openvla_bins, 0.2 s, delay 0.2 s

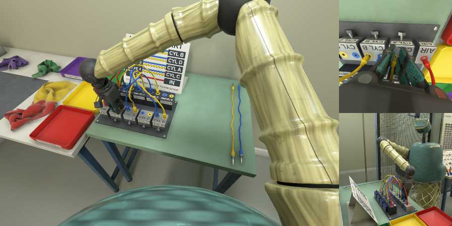R -247 -26 741, 9 52 85, -87 -38 32, 12. Camera 1447, 0 -66 -76

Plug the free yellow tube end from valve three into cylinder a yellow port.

128 125 125 128 128 128 0
